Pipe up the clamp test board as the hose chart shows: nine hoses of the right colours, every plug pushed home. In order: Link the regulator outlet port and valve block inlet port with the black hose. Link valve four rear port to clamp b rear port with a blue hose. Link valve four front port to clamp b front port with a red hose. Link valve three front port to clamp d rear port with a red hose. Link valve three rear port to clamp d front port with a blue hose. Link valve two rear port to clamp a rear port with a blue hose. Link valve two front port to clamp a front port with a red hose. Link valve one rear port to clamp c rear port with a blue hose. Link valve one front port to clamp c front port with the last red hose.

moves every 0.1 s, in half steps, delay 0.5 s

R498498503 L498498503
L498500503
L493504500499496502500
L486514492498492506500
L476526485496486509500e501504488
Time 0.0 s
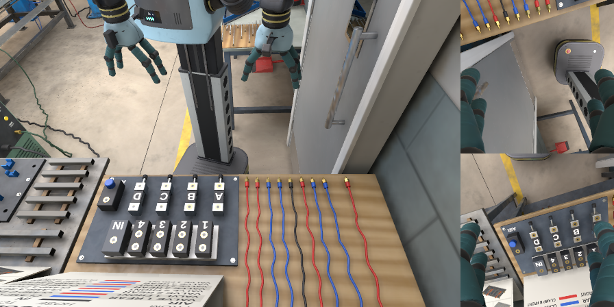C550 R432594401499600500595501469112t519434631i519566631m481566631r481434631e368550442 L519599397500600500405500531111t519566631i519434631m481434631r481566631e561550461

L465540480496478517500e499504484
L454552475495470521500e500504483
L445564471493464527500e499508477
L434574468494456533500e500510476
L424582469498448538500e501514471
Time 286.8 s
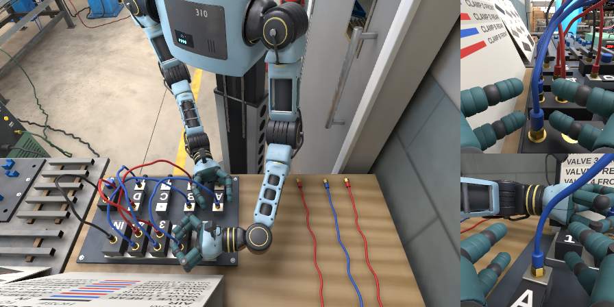C550 R479664346531502405405502469061t518462631i519539631m481539631r481461631e439641469 L452661314400502500500502600022t519519609i519481609m481481609r481519609e529638385

R499476519 L550494499504454473500
R499480522502498501500 L552496500505452472500
R499484522503498500500 L552496500506452470500
R499486522503496500500 L550498501508454471500
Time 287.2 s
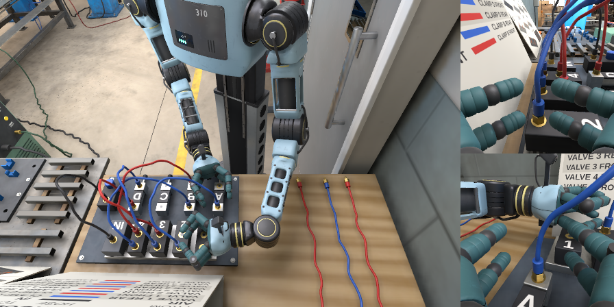C550 R479661347531503405405502469061t518462631i519539631m481539631r481461631e438642470 L458659314401508491491503600022t519519609i519481609m481481609r481519609e534639389

R502488521502496501500 L548498502510456475500
R502490521503494502500 L548500505512458476500
R503492524503494502500 L550502506515458476500
R504492525506494502500 L556504508517458475500
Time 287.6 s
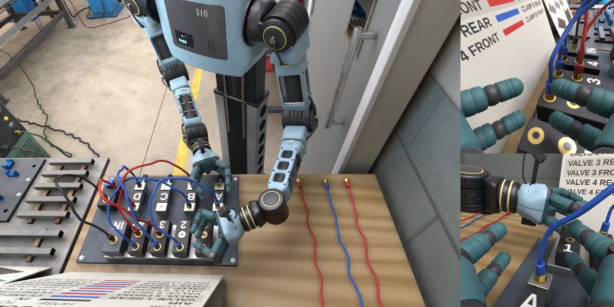C550 R479657350532504405405501468061t518462631i519539631m481539631r481461631e436642473 L466659313407522469469503595022t519519609i519481609m481481609r481519609e543640402

R506492526506492502500 L564506511521456473500
R508492527506490502500 L573508515526454474500
R510492531507488505500 L583510522530454475500
R511494532507486505500 L591510527533454474500
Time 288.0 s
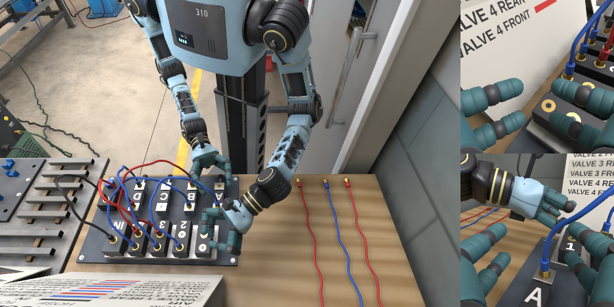C550 R479655353534506406406501466061t518462631i519539631m481539631r481461631e433642476 L475659312423538449446505584022t519519609i519481609m481481609r481519609e548639411

R515496535508486506500 L598510535537456475500
R517496534511484505500e455498498 L600510542541456477500
R520496534511482505500e453498491 L602510550543458481500
R521496532510478507500e445496481 L603510558543462484500
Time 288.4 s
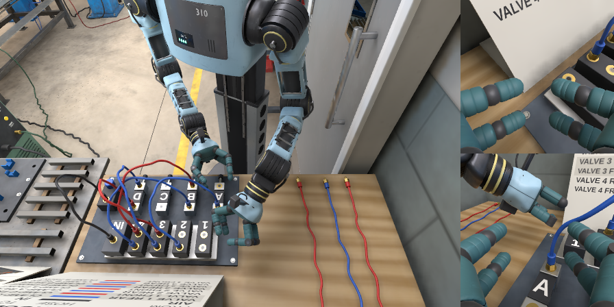C550 R481654358539510408408501461061t518462631i519539631m481539631r481462631e429643478 L488661314447557437425505566022t519519609i519481609m481481609r481519609e543640419

R521498532510476507500e438494473 L604512568544464487500
R523500533510474507500e435490464 L603512575545466488500
R521500532508472506500 L598512584547468489500
R521500529505470506500 L593510593547470492500
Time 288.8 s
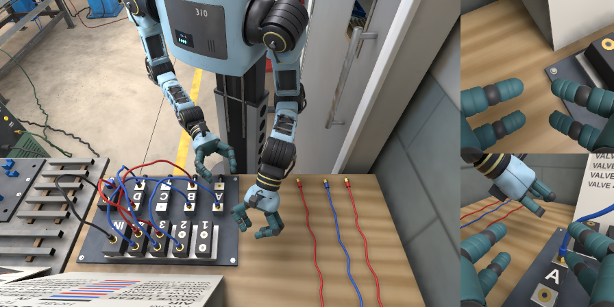C550 R483653364546517413411501454061t518462631i519539631m481539631r481462631e422643479 L505663319472575440411504546022t519519609i519481609m481481609r481519609e538640424

R516502526502468504500 L585514602548470495500
R512504525500466500500 L576518610547470496500
R501506520495466494500 L562526613546472498500
R484506513489468488500 L547534607543474498500
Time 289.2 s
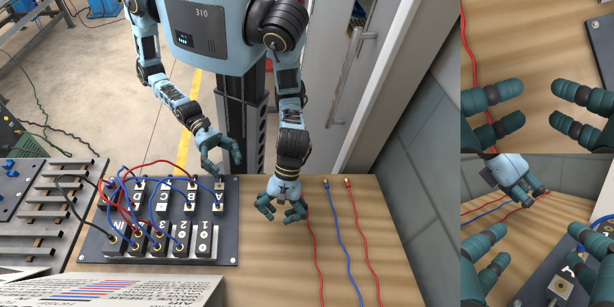C550 R488653369556523421419500442061t518462631i519539631m481539631r481462631e412642475 L524665331490589456404502527022t519519609i519481609m481481609r481519609e538640427

R469508505485472482500 L531540588534480500500
R460506498485478480500 L517542563526486501500
R457506494485484480500 L505540538516492502500
R462504495487490481500 L501536520
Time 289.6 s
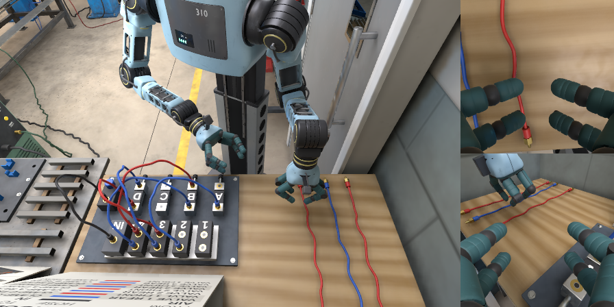C550 R491654374569525433430500428061t518462631i519539631m481539631r481462631e400638466 L539667348498598479400500509022t519519609i519481609m481481609r481519609e540638431

R472504498490494486500 L499526512
R486500500494496491500
R494500501
hold
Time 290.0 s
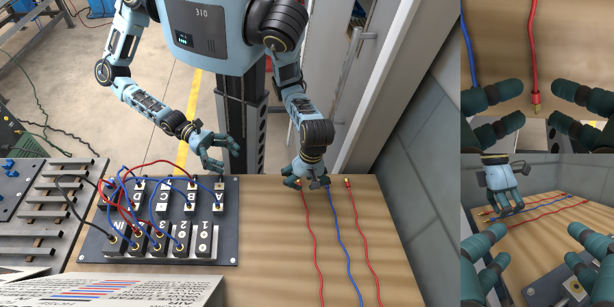C550 R488655375580515442441500419061t518462631i519539631m481539631r481462631e386628455 L544673361500600496400500498022t519519609i519481609m481481609r481519609e538636437

hold
hold
hold
L502510501500498500500
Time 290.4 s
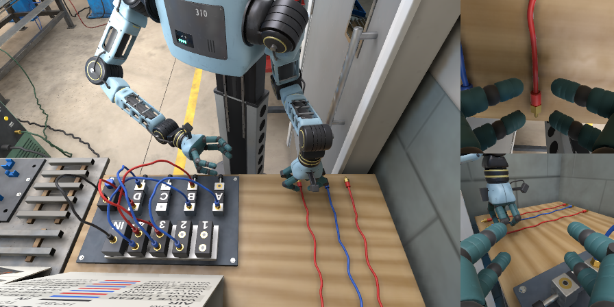C550 R482655374583504445445500417061t518462631i519539631m481539631r481462631e382623450 L544678364500600500400500496022t519519609i519481609m481481609r481519609e537636439

L503522502
L504532505500496500500
L504534505
L502534504
L500532503
L500528503
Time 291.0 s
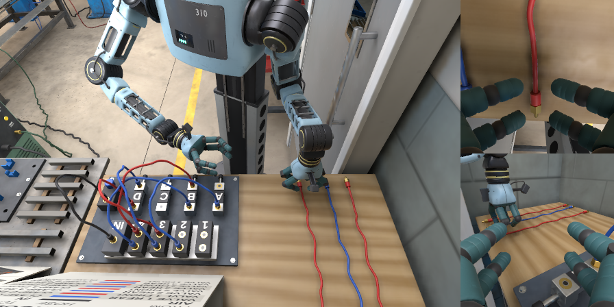C550 R482655375584503445445500416061t518462631i519539631m481539631r481462631e382623450 L544678364500600500400500496022t519519609i519481609m481481609r481519609e537636439

L500522503
hold
hold
Li500500501m500499501
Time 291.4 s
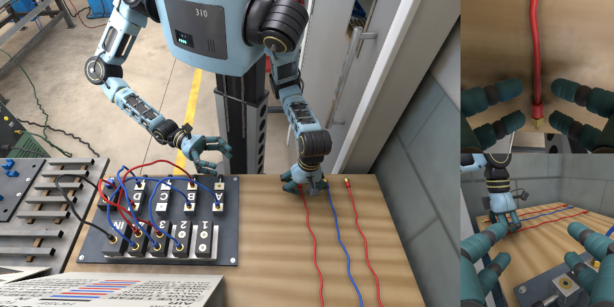C550 R482655375584503445445500416061t518462631i519539631m481539631r481462631e382623450 L545684364499600500400499494022t519519609i519481609m481481609r481519609e536635440

hold
Lt500501501
hold
Lt500496501i500504501m500504501r500496501
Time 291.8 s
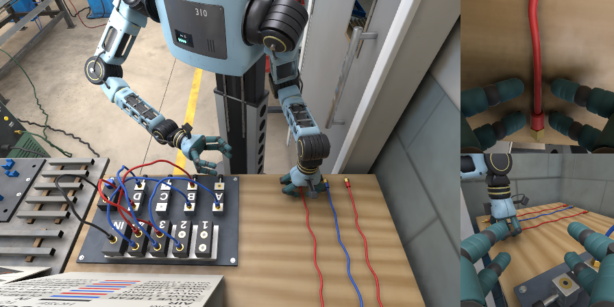C550 R482655375584503445445500416061t518462631i519539631m481539631r481462631e382623450 L544687364500600500400500494021t519519608i519481608m481482608r481519608e536635440

hold
L502510501t500496501i500504501m500504501r500496501
Lt500496501i500504501m500504501r500496501
Lt500496501i500504501m500504501r500496501
Lt500496501i500504501m500504501r500496501
Lt500496501i500504501m500498501r500501501
Lt500496501i500504501m500498501r500502501
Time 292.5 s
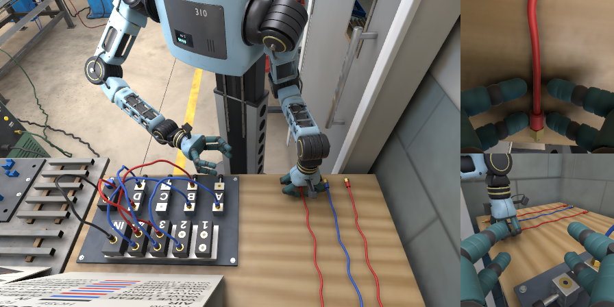C550 R482655375584503445445500416061t518462631i519539631m481539631r481462631e382623450 L544687364500600500400500494015t519515608i519484608m481485608r481516608e535635440

Lt500496501i500504501
Lt500496501i500504501
Lt500498498i500504497m500504498r500496498
Lt500495496i500509494m500509495r500490495
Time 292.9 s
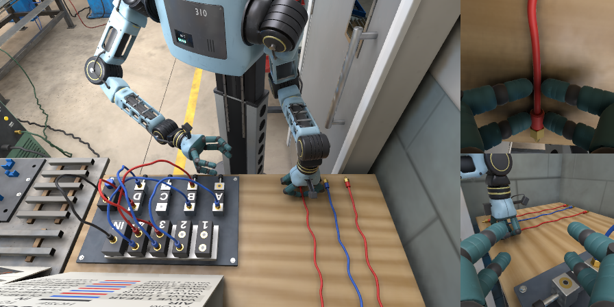C550 R482655375584503445445500416061t518462631i519539631m481539631r481462631e382623450 L544687364500600500400500494005t519510608i519489608m481487608r481513608e536635440

Lt500492493i500513490m500513491r500487491
hold
Lt500492495i500512492m500511493r500489493
hold
hold
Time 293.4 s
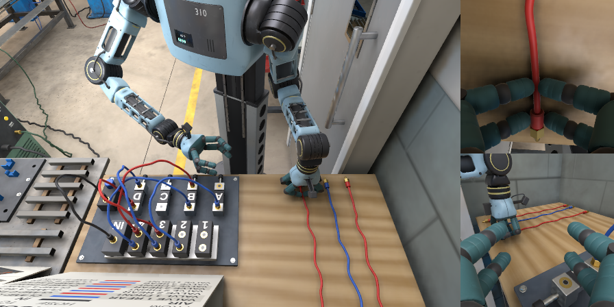C550 R482655375584503445445500416061t518462631i519539631m481539631r481462631e382623450 L544687364500600499400500495002t519508609i519490609m481486608r481514608e535635440

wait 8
L501488496500498500500
L499468487e510504490
L497446466493496500500
L495432445484496498500
L497422424474494499500
L500414407467494499500
L504408400461494500500
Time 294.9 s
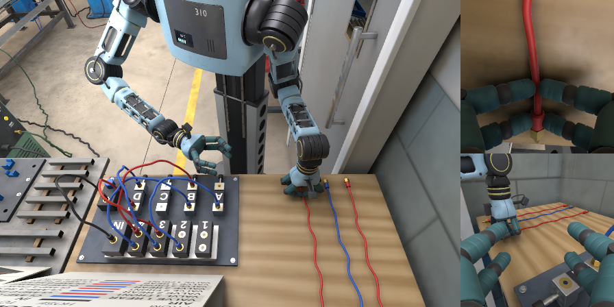C550 R482655375584503445445500416061t518462631i519539631m481539631r481462631e382623450 L544687364500600499400500494001t519508608i519491608m481489607r481512607e535635440

L508402395460494498500
L511398398457494499500e511514432
L513394402457496499500
L514388407457500499500
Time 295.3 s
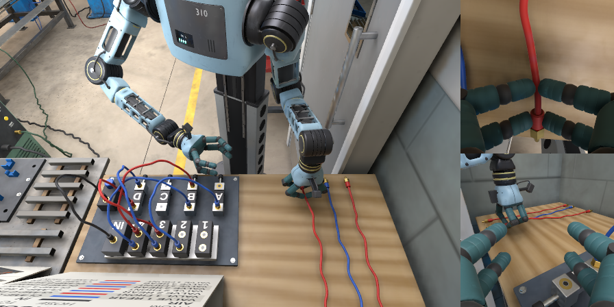C550 R482655375584503445445500416061t518462631i519539631m481539631r481462631e382623450 L544677356500600492400500492001t519508608i519491608m481489608r481512608e537637435

L513384412458504497500
L513382416461506497500
L511380419461508497500
L510380426463512496500e527486416
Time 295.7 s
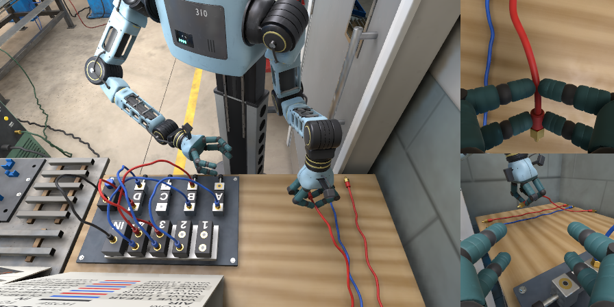C550 R482655374584503445445500416061t518462631i519539631m481539631r481462631e382623450 L545661337502595470401498488001t519508608i519491608m481489608r481512608e537641423

L507384434467516494500e529480420
L506394446472516495500e528478429
L504406456475516494500
L501416467479518495500r500488492
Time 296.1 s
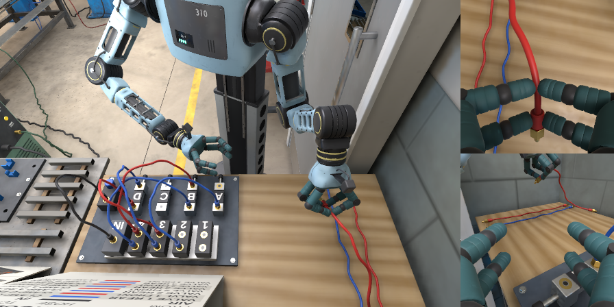C550 R482655374584503445445500416061t518462631i519539631m481539631r481462631e382623450 L547641321502585448401496490001t519508608i519491608m481489608r481512608e540641409

L498424474482518495500
L496426478483520493500
L495428482483520493500m500511492
L493430485483522493500t500492494
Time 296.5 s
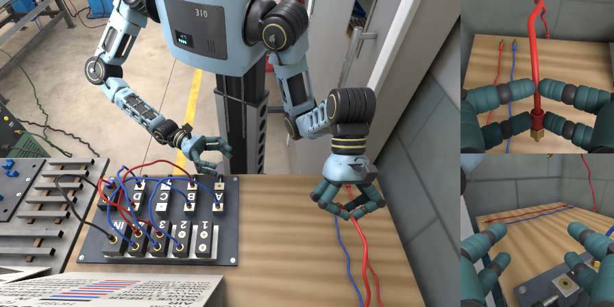C550 R482655374584503445445500416061t518462631i519539631m481539631r481462631e382623450 L548624309500575434400497498001t519508609i519491609m481489608r481512608e545638395

L490428490484526491500
L485424494483532490500
L481418499482538487500e539462469
L475416507478544487500e557458482
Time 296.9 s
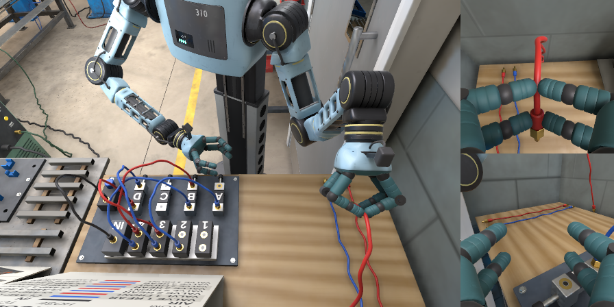C550 R482655374584503445445500416061t518462631i519539631m481539631r481462631e382623450 L549609303494567426400501508000t519508609i519492608m481489608r481512608e548634386

L470418515479550485500e566456493
L465426525476552485500e551464494
L461434531476554485500e540468499
L458446539476554488500i500511492e532478503
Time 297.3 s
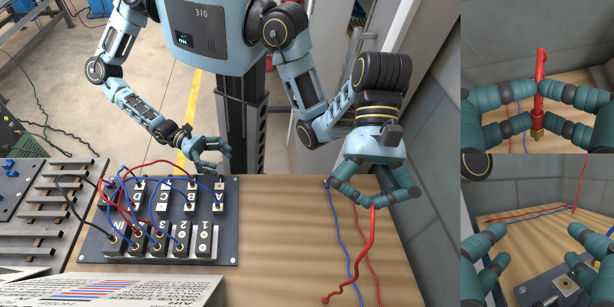C550 R482655374584503445445500416061t518462631i519539631m481539631r481462631e382623450 L547595299485560421403508524000t519507609i519492608m481489608r481512608e551630379

L457454543476554488500e519486501
L457462548477552491500e504496498
L457468550476552493500e495502497
L455474554475552494500e501504508
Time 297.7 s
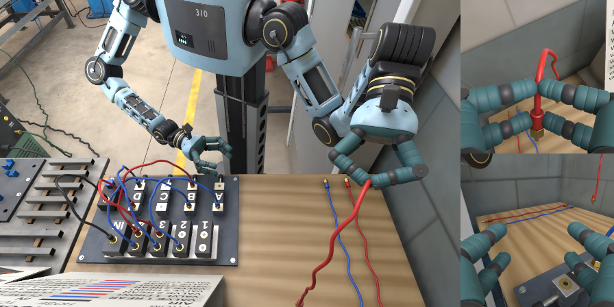C550 R482655374584503445445500416061t518462631i519539631m481539631r481462631e382623450 L542582301469552421414521547000t519507609i519492608m481489608r481511608e561622376

L455480556473550496500e502506514
L456484559475550497500
L456488559476550500500
L456492559476548503500
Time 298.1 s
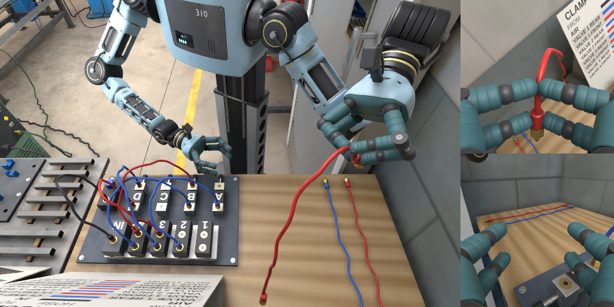C550 R482655374584503445445500416061t518462631i519539631m481539631r481462631e382623450 L534573307449545427434534567000t519507609i519493608m481489608r481511608e564619376

L456496559475548504500
L458498559475546507500
L460500557477544508500e476524513
L462502554480540508500e488522521
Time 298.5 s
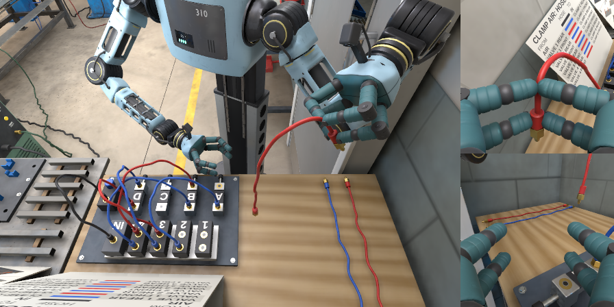C550 R482655374584503445445500416061t518462631i519539631m481539631r481462631e382623450 L527569315432538437454546576000t519507609i519493608m481489608r481511608e564620377

L464504551483536510500e488520521
L469504547486532510500
L473506542488530511500
L475504536489526509500
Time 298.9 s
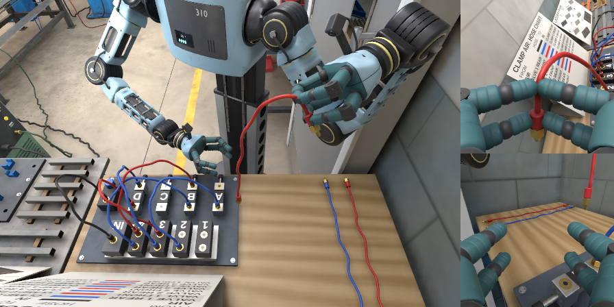C550 R482655374584503445445500416061t518462631i519539631m481539631r481462631e382623450 L519568326415528455478558578000t519507609i519493608m481489608r481511608e560624377

L477504533489524509500
L480504532489522509500
L481504531491520509500
L485504524494514505500
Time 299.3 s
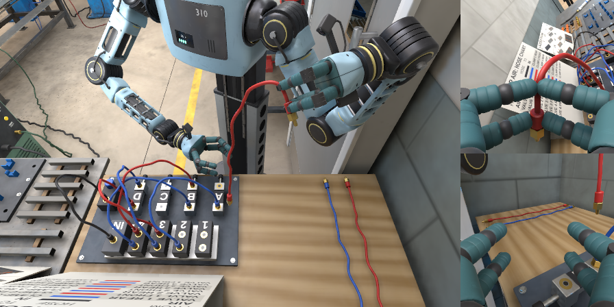C550 R482655374584503445445500416061t518462631i519539631m481539631r481462631e382623450 L513568334407520470490566575000t519507609i519493608m481489608r481511608e557628381

hold
hold
hold
hold
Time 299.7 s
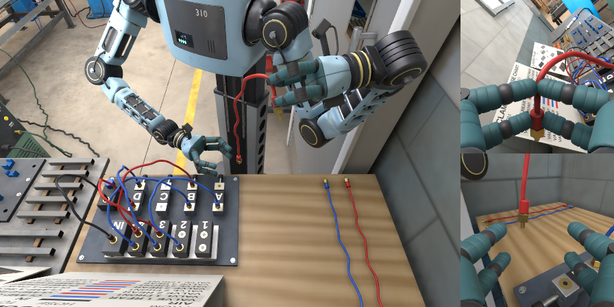C550 R482655374584503445445500416061t518462631i519539631m481539631r481462631e382623450 L509569341402512485498571570000t519507609i519493608m481489608r481511608e552631382

hold
hold
hold
hold
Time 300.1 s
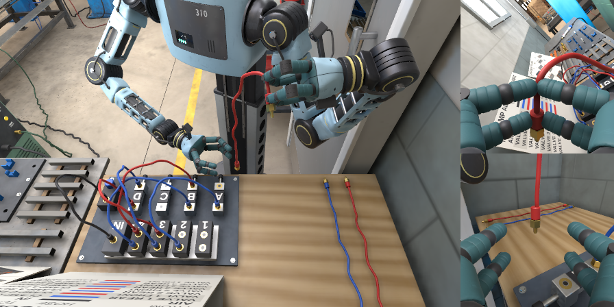C550 R482655374584503445445500416061t518462631i519539631m481539631r481462631e382623450 L507570343401509490500573568000t519507609i519493608m481489608r481511608e550632383

hold
hold
hold
hold
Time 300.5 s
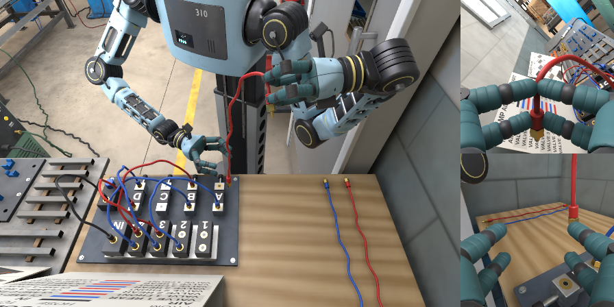C550 R482655374584503445445500416061t518462631i519539631m481539631r481462631e382623450 L507570343401509490500573569000t519507609i519493608m481489608r481511608e550632383

hold
hold
hold
hold
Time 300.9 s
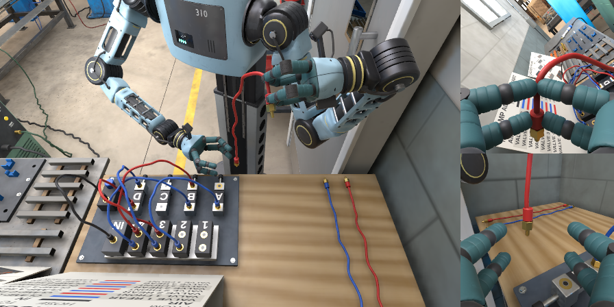C550 R482655374584503445445500416061t518462631i519539631m481539631r481462631e382623450 L507570343401509490500573569000t519507608i519493608m481489608r481511608e550632383

hold
hold
hold
hold
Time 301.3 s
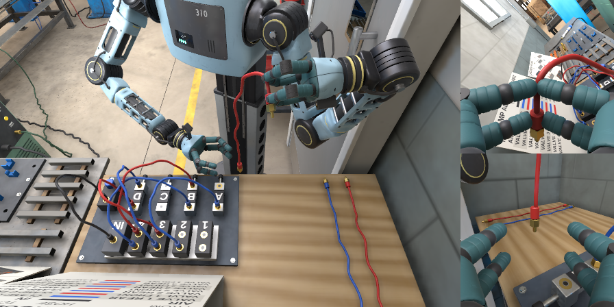C550 R482655374584503445445500416061t518462631i519539631m481539631r481462631e382623450 L507570343401509490500573569000t519507609i519493608m481489608r481511608e550632383

hold
hold
hold
hold
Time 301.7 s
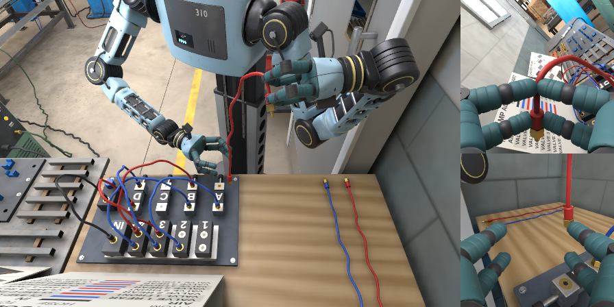C550 R482655374584503445445500416061t518462631i519539631m481539631r481462631e382623450 L507570343401509490500573569000t519507609i519493608m481489608r481511608e550632383

hold
hold
hold
hold
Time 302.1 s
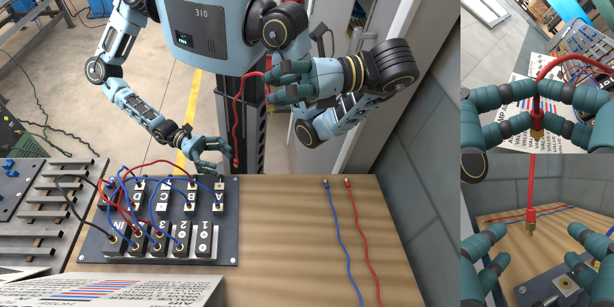C550 R482655374584503445445500416061t518462631i519539631m481539631r481462631e382623450 L507570343401509490500573569000t519507608i519493608m481489608r481511608e550632383

hold
hold
hold
hold
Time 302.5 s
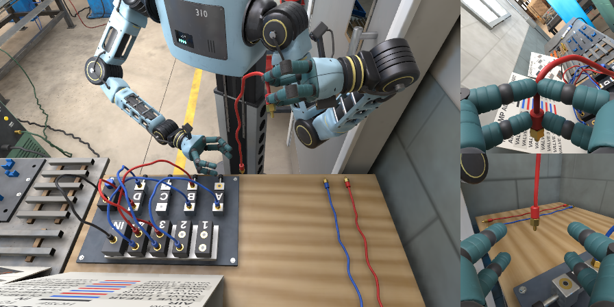C550 R482655374584503445445500416061t518462631i519539631m481539631r481462631e382623450 L507570343401509490500573569000t519507608i519493608m481489608r481511608e550632383

hold
hold
hold
hold
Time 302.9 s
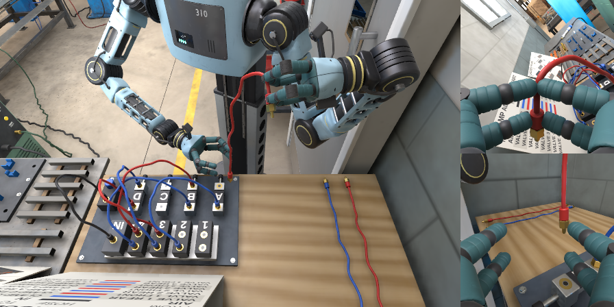C550 R482655374584503445445500416061t518462631i519539631m481539631r481462631e382623450 L507570343401510490500573569000t519507608i519493608m481489608r481511608e550632383

hold
hold
hold
hold
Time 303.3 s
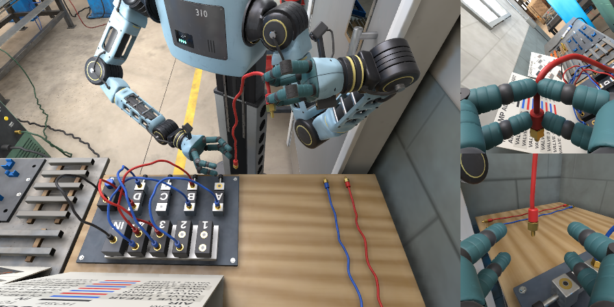C550 R482655374584503445445500416061t518462631i519539631m481539631r481462631e382623450 L507570343401509490500573569000t519507608i519493608m481489608r481511608e550632383

hold
hold
hold
hold
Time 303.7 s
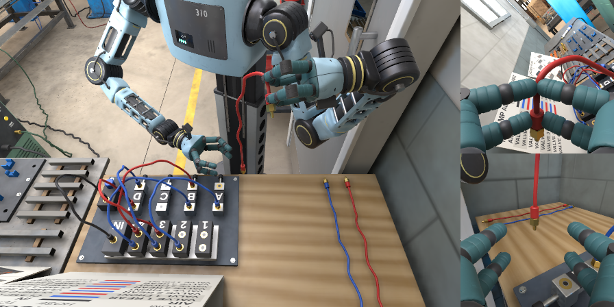C550 R482655374584503445445500416061t518462631i519539631m481539631r481462631e382623450 L507570343401509490500573569000t519507608i519493608m481489608r481511608e550632383

hold
hold
hold
hold
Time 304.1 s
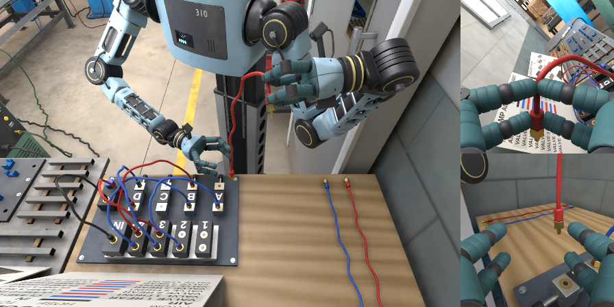C550 R482655374584503445445500416061t518462631i519539631m481539631r481462631e382623450 L507570343401510490500573569000t519507608i519493608m481489608r481511608e550632383

hold
hold
hold
hold
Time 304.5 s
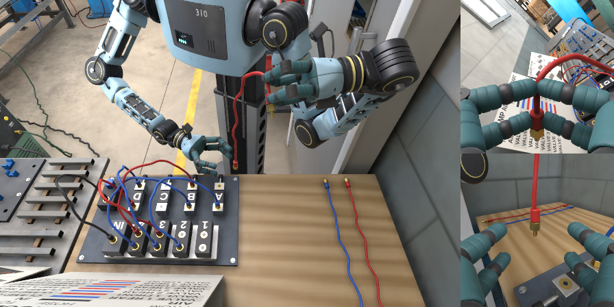C550 R482655374584503445445500416061t518462631i519539631m481539631r481462631e382623450 L507570343401509490500573569000t519507608i519493608m481489608r481511608e550632383

hold
hold
hold
hold
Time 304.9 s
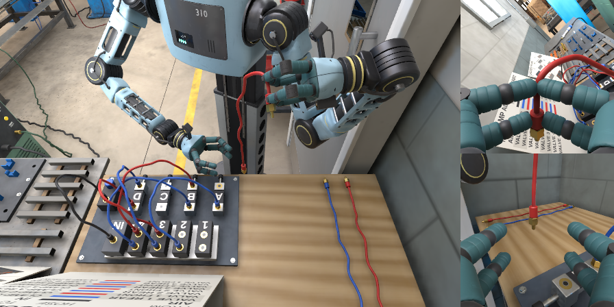C550 R482655374584503445445500416061t518462631i519539631m481539631r481462631e382623450 L507570343401509490500573569000t519507608i519493608m481489608r481511608e550632383

hold
hold
hold
hold
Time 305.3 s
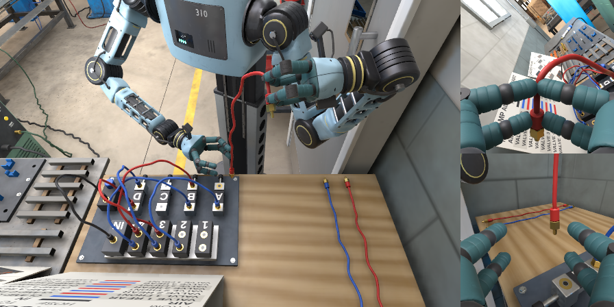C550 R482655374584503445445500416061t518462631i519539631m481539631r481462631e382623450 L507570343401509490500573569000t519507608i519493608m481489608r481511608e550632383

hold
hold
hold
hold
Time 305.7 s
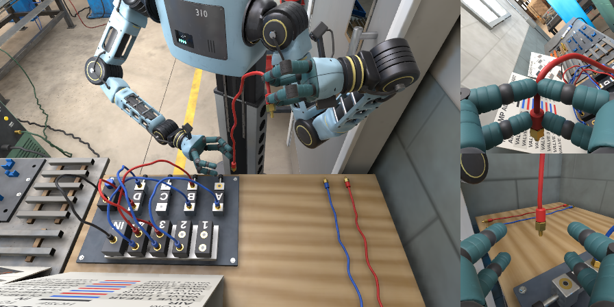C550 R482655374584503445445500416061t518462631i519539631m481539631r481462631e382623450 L507570343401510490500573569000t519507608i519493608m481489608r481511608e550632383

hold
hold
hold
hold
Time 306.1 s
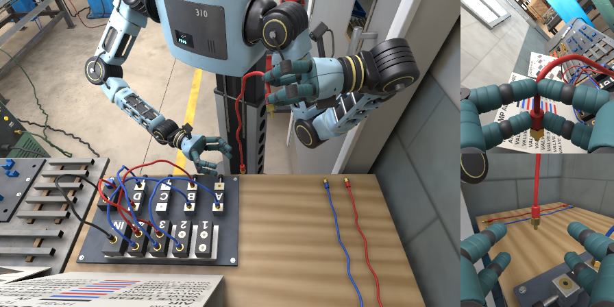C550 R482655374584503445445500416061t518462631i519539631m481539631r481462631e382623450 L507570343401509490500573569000t519507608i519493608m481489608r481511608e550632383

hold
hold
hold
hold
